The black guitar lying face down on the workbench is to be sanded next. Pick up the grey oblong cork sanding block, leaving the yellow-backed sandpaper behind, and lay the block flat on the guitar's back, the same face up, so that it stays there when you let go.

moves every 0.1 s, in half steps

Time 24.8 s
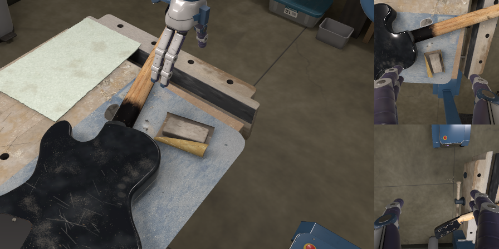C548 R572632504500600500443500418126t500425646i512574647m488574647e642558456 L508632412500600500557500582126t500575645i512426647m488426647e578558363

R506498496 L506498496
L506500496500506500500
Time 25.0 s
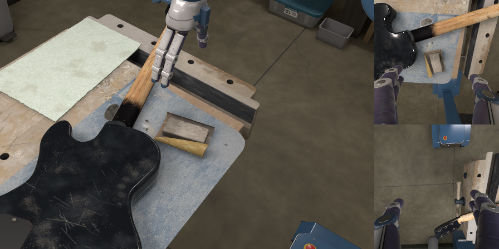C548 R572631504500600500443500418126t500425646i512574647m488574647e642558456 L508632412500600500557500582126t500575645i512426647m488426647e578558363

L510512494500516500500
R505500496 L512522490500526500500
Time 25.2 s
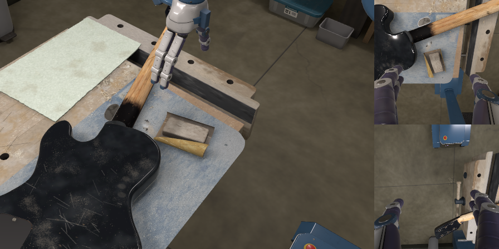C548 R572632505500600500443500418126t500425646i512574647m488574647e642558456 L509634411500600500563500578126t500575645i512426647m488426647e578557363

L514528489502534501500
L517532489501538503500
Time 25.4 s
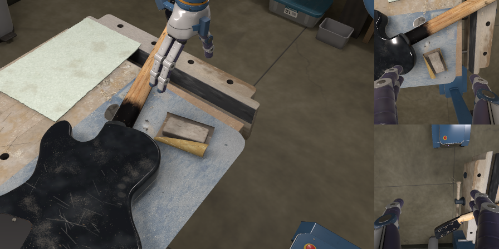C548 R572632504500600500443500418126t500425646i512574647m488574647e642558456 L510637411500600500572500569126t500575645i512426647m488426647e579557363

L518532487499540502500
L517532489500540500500
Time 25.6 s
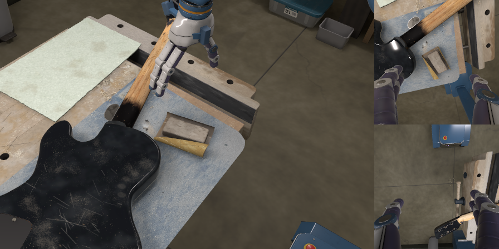C548 R572631504500600500443500418126t500425646i512574647m488574647e642558456 L511640410500600500581501558126t500575645i512426647m488426647e579556363

L514534489500540500500
L512536490500538500500
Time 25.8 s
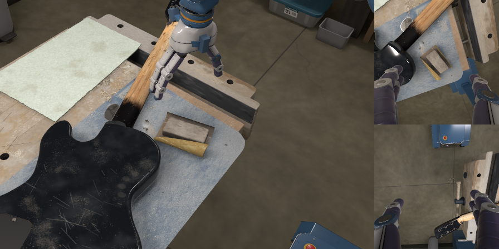C548 R572632504500600500443500418126t500425646i512574647m488574647e642558456 L512644409500600500589500546126t500575645i512426647m488426647e579556363

L512536490500538500500
L513534493502538501500
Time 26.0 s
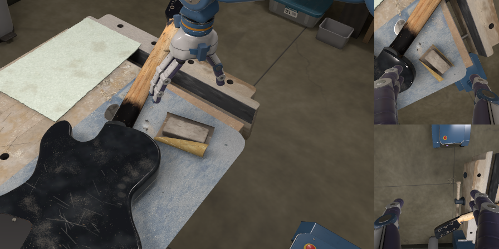C548 R572632504500600500443500418126t500425646i512574647m488574647e642558456 L513648408500600500594500534126t500575645i512426647m488426647e579557363

L513534493501540503500
L511534492499540502500
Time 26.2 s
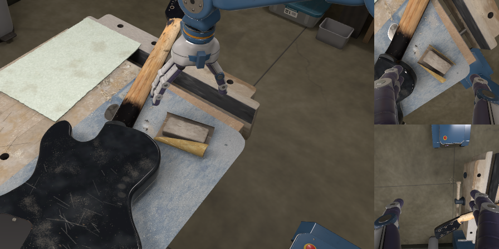C548 R572631504500600500443500418126t500425646i512574647m488574647e642558456 L514652408499600500598501520126t500575645i512426647m488426647e579557363

L510536494500540500500
L508536493500538500500
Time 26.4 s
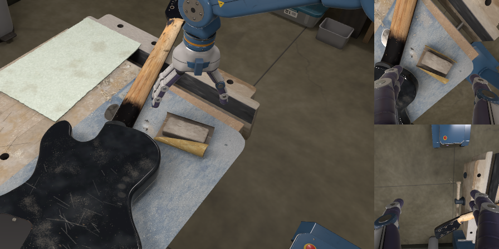C548 R572631504500600500443500418126t500425646i512574647m488574647e642558456 L514656408499600500600501506126t500575645i512426647m488426647e578558363

L507536495500538500500
L507536495500540500500
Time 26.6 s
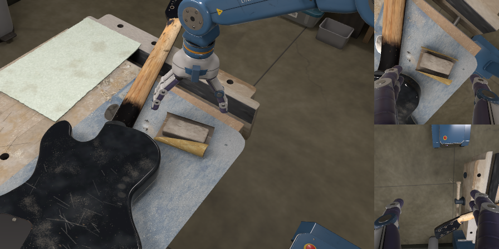C548 R572632504500600500443500418126t500425646i512574647m488574647e642558456 L514660407499600500600501492126t500575645i512426647m488426647e577559364

L506534496500538500500
L505530496501534503500
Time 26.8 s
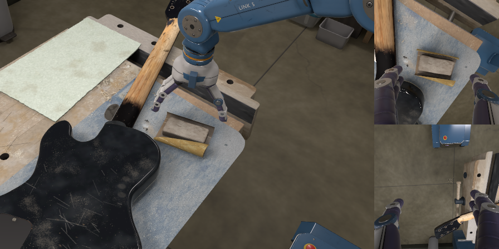C548 R572631504500600500443500418126t500425646i512574647m488574647e642558456 L515663407500600500598501479126t500575645i512426647m488426647e576561365

L504522497501526503500
L504512497500516500500
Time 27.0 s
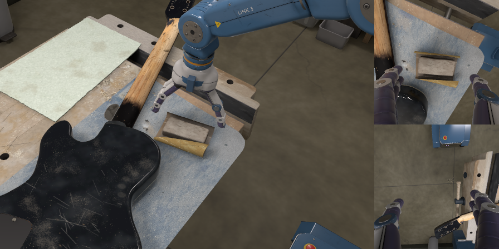C548 R572631504500600500443500418126t500425646i512574647m488574647e642558456 L515666407499600500595501470126t500575645i512426647m488426647e576561365

L504504497
hold
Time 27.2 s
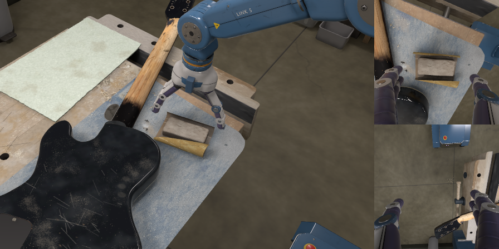C548 R572631504500600500443500418126t500425646i512574647m488574647e642558456 L515666407499600500595501469126t500575645i512426647m488426647e575562365

hold
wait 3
L506496496
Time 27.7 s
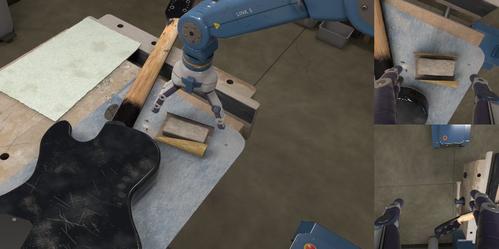C548 R572631504500600500443500418126t500425646i512574647m488574647e642558456 L515666407499600500595501469126t500575645i512426647m488426647e575562365

hold
hold
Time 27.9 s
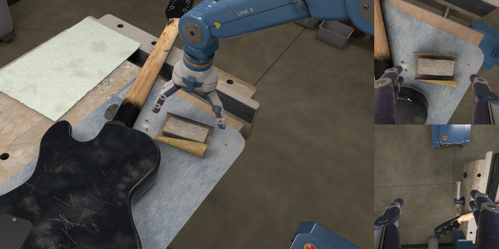C548 R572631504500600500443500418126t500425646i512574647m488574647e642558456 L515666407499600500595501469126t500575645i512426647m488426647e576562365

hold
L504508497t500495500i500505500m500505500
L501522498500502500500
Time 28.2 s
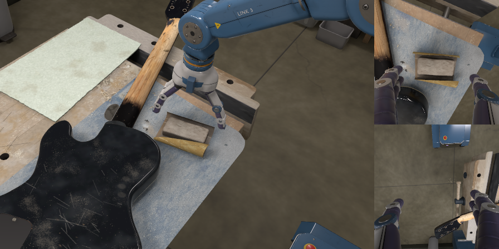C548 R572631504500600500443500418126t500425646i512574647m488574647e642558456 L515666407499600500595501469126t500574646i512427647m488427647e575562365

L500538500t500495500i500505500m500505500
L500548500500504500500t500493502i500505501m500505501
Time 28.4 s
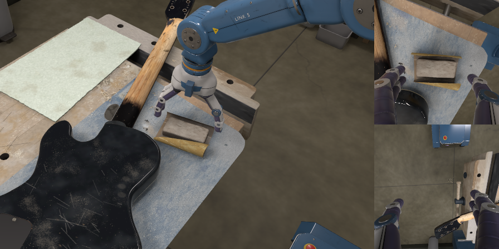C548 R572631504500600500443500418126t500425646i512574647m488574647e642558456 L514670407499600500595501468121t500570646i512431647m488431647e574564366

L503548499t500499500i500501500m500501500
L504538497501502503500t500494501i500505501m500505501
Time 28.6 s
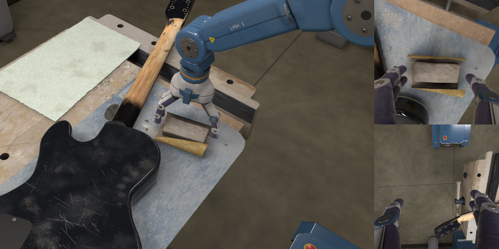C548 R572631504500600500443500418126t500425646i512574647m488574647e642558456 L514676407500600500594500467116t500567647i512433647m488433647e572567367

L504524497501502503500t500502499i500499500m500499500
L504516497i500498499m500498499
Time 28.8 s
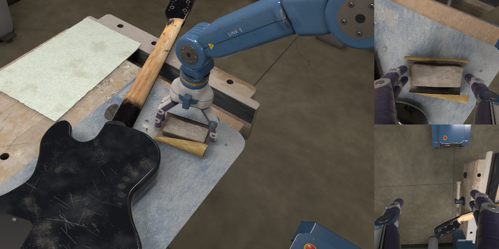C548 R572631504500600500443500418126t500425646i512574647m488574647e642558456 L514679407499600500594501467113t500565647i512435647m488435647e572569368

Lt500504499i500497499m500497499
hold
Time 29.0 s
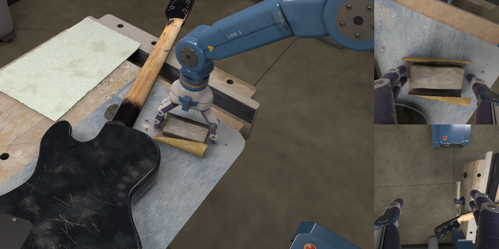C548 R572631504500600500443500418126t500425646i512574647m488574647e642558456 L514680407499600500594501466118t500568646i512433647m488433647e572570368

hold
Lt500494500i500506500m500506500
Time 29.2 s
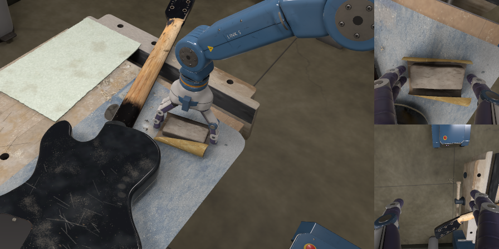C548 R572632504500600500443500418126t500425646i512574647m488574647e642558456 L514680407499600500594501466119t500569646i512432647m488432647e572569368

Lt500487500i500512500m500512500
Li500512500m500512500
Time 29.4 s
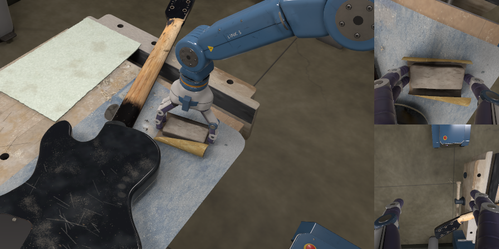C548 R572631504500600500443500418126t500425646i512574647m488574647e642558456 L514680407499600500594501466102t500560646i512441647m488441647e572569368

Lt500492500i500504500m500504500
Lt500501500i500505500
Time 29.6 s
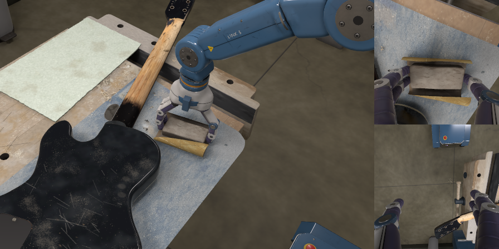C548 R572632504500600500443500418126t500425646i512574647m488574647e642558456 L514680407499600500594501466098t500558646i512442647m488442647e572569368

Lt500504501i500503501m500503501
Lt500499501i500506501m500507501
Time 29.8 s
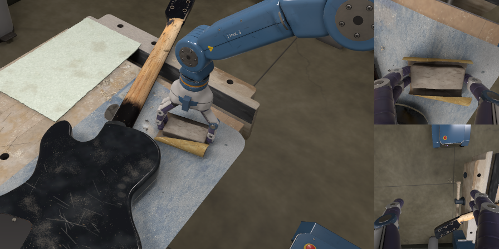C548 R572632504500600500443500418126t500425646i512574647m488574647e642558456 L514680407499600500594501466100t500561646i512444647m488443647e572569368

Lt500493502i500508501m500509501
hold
L504488497t500490501i500509500m500509500
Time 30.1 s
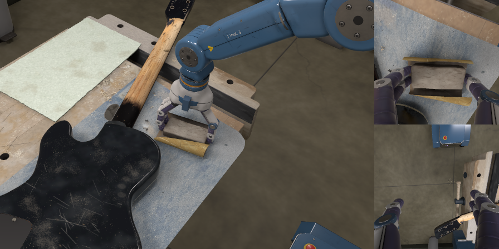C548 R572631504500600500443500418126t500425646i512574647m488574647e642558456 L514680407499600500594501466097t500560647i512446647m488445647e572569368

L505476496t500490500
L505456496m500509500
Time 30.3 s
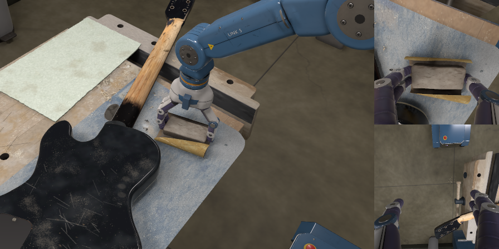C548 R572632504500600500443500418126t500425646i512574647m488574647e642558456 L514678407499600500594501466096t500560646i512447647m488446647e572568368

L502440496
L496424494
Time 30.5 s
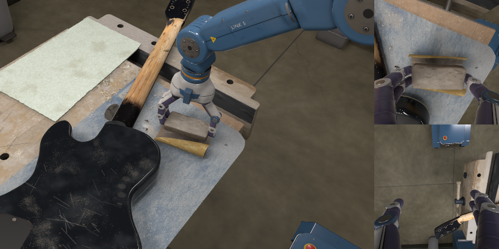C548 R572632504500600500443500418126t500425646i512574647m488574647e642558456 L514672407499600500594502466096t500560646i512447647m488446647e574565366

L493420487
L490434484
